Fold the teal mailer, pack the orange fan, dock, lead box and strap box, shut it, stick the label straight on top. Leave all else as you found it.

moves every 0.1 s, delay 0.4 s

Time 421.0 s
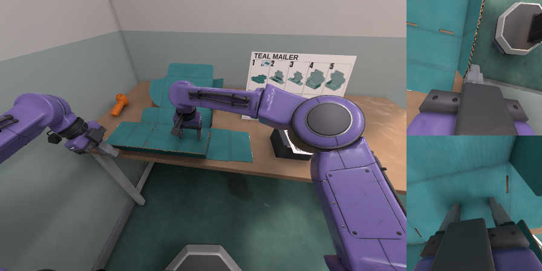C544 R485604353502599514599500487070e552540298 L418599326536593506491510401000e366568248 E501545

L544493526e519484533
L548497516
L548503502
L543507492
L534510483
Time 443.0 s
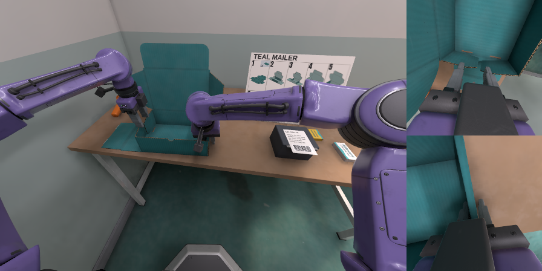C544 R505603347516594530599486492021e569531293 L437586359502599512489512401047e393540282 E501545

L491474502499492500500
L485484502499485500500
L480495501499478499500
L478498501499476499460
L478500501499475499460e493499492
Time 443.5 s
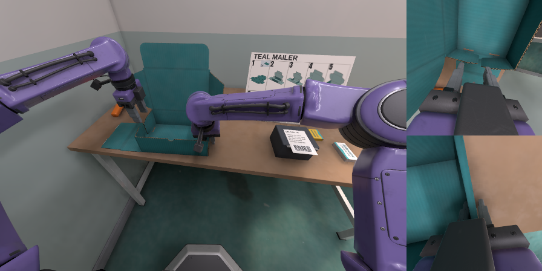C544 R505603347515594530599486492021e569531292 L437579359501599511490512401048e395538282 E501545

L477501501499476499470
L477503501499476499500
L476505501499476499500
L475508502499476499500
L475511502499475499500
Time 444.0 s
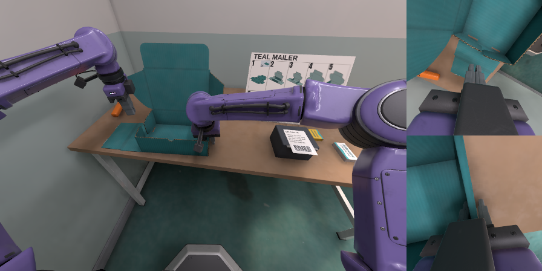C544 R505603347515594530599486492021e569531292 L429575359499599511521510403004e395535279 E501545

L474514503499475499500
L473516503499476499500
L472517503499476498500
L472517503499476499500e492508496
L472518503499476499500
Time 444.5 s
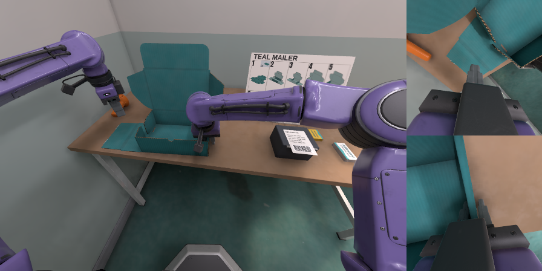C544 R505603347515594530599486492021e569531293 L418578358498600509553509416000e392535276 E501545

L472518503499476499500
L472518503499476499500
L472518503499475499500
L472518503499475499500
L473518503499476499500
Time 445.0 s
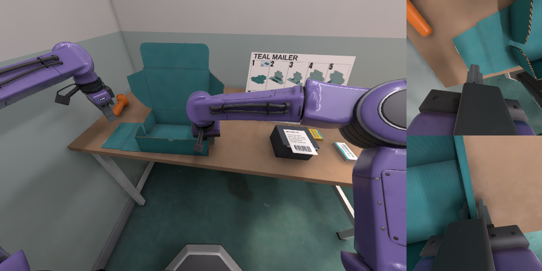C544 R505602347515594530599486492021e569531292 L406584358497600507580507440000e389536274 E501545

L475516503499478499500
L479514503499481499500
L486509503
L493506502500494500500
hold
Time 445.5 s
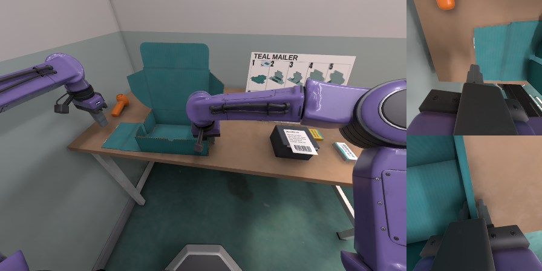C544 R505602347515594530599486492021e569531292 L395591358497600505596504471000e387538273 E501545

hold
hold
hold
hold
L501501503
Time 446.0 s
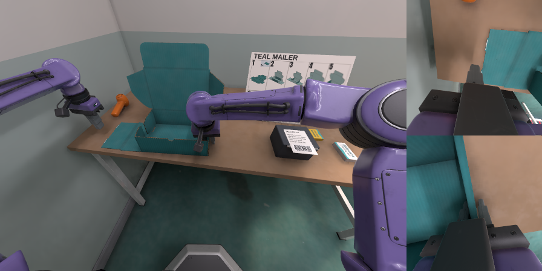C544 R505602347515594530599486492021e569531292 L390594359497600505599504485000e386539273 E501545

L502501504
hold
L501502503
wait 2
L503516502498500499500e497507503
L505529501496500498500e497511507
L506537501495500497500
L506532501495500498500
L508520501
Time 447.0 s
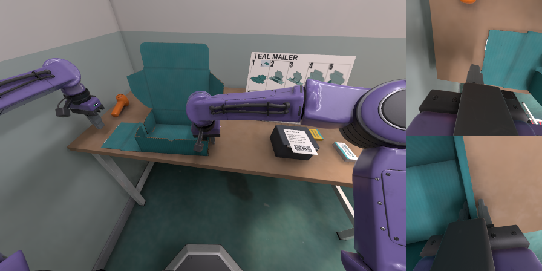C544 R505602347515594530599486492021e569531292 L390594359497600505599504485000e387539273 E501545

L510510501499500500500
L509502501507499499500
L507500501514500497500
L504499502520500496500
L504499502522500495500
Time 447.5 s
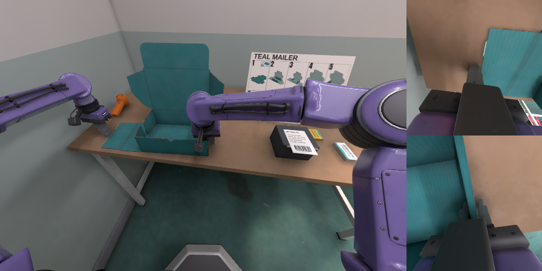C544 R505602347515594530599486492021e569531292 L392605358500600499599500485000e386543276 E501545

L505498502521500491500e469526462
L505496502517499487500e473531467
L507493502510498481500e481527477
L508488501503496478500
L510481501498496476500
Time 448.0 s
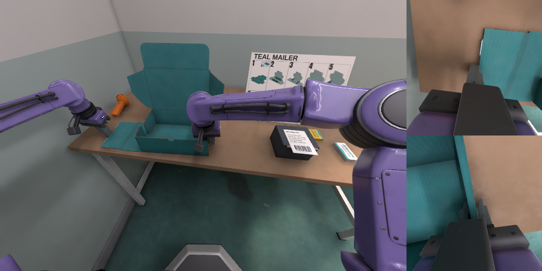C544 R506602347515594530599486492021e569531293 L394604359503597522599500486000e379545267 E501545

L512474501496496476500
L517464505495498480500
L524455508494500484500
L532450509494502489500
L538450506494502492500
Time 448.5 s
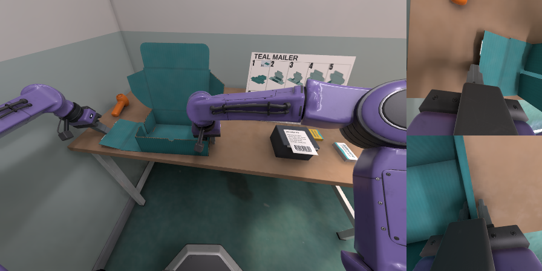C544 R506602347515594530599486492021e570531292 L396599358527591533596475490000e372554257 E501545

L544455503495502494500
L549461500496502495500e515480510
L554468499497501496500e514482509
L556478498498501496500e511486505
L555494498499500496500e508491504
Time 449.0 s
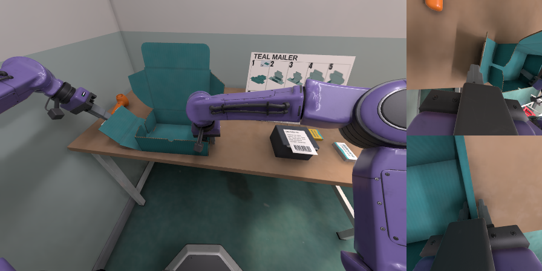C544 R506602347516594530599486491021e569531292 L406581360544586526590456493000e376546263 E501545

L551511499499500496540
L542526500499500496540
L531532500499500497540
L518526501500500498526
hold
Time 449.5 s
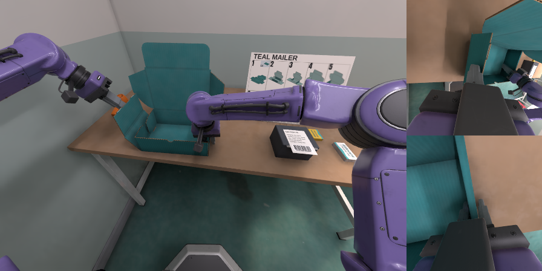C544 R505602347516594530599486491021e569531293 L428570358549584523587451493000e382539266 E501545

hold
hold
hold
L505509505499502503500
L511513507500503506500
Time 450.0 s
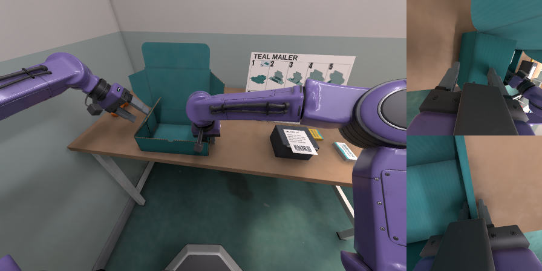C544 R506602347516594530599486491021e569531292 L438578358552582523585448494067e382540267 E501545

L517516507500503512500
L518514505502502518500
L517511502502501523500
L514509500503500524500e526474506
L510510498503499524500e526475504
L506512497504499524500e524477501
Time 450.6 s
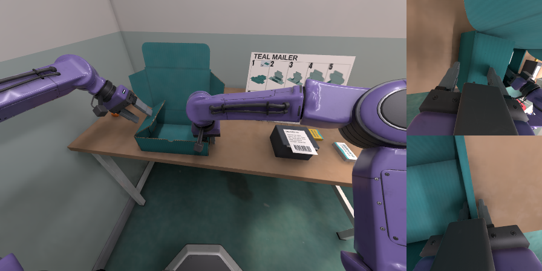C544 R506602347516594530599486491021e569531293 L441581358548585522587452491066e384538269 E501545

L502516496505499521500
L499519496505500518500
L497520497504500511500
L497519497503500506500
L496517497
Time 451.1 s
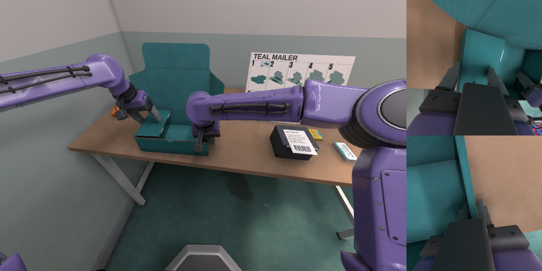C544 R506603347516594530599486491021e569531293 L447585357519595525598483490067e395528272 E501545

L494516497500500501494
L493516498500500500500
L492516499501500500491
L493517500501500501500
L493517501501501502492
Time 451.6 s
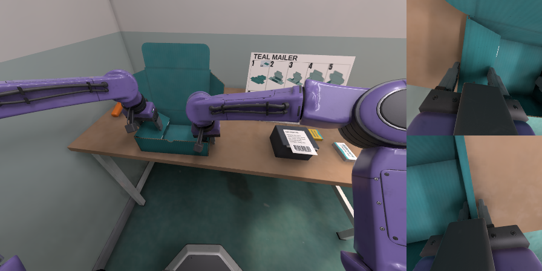C544 R505603347516594530599486491021e569531293 L446592355503595531600500490067e398525270 E501545

L495516502500501503500
L495513503500500503494e499503503
L494508503500500504500
L492503503500500506496
L491501503501500508500
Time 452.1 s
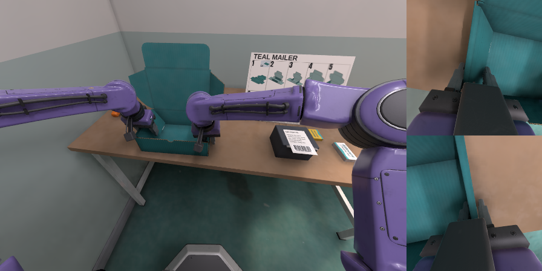C544 R506603347516594530599486491021e569531293 L443598354503594533600501490044e396526269 E501545

L489501504501500511488
L489502504501500511500
L490504504501500511490
L493505504501500509490
L495506504500500507490
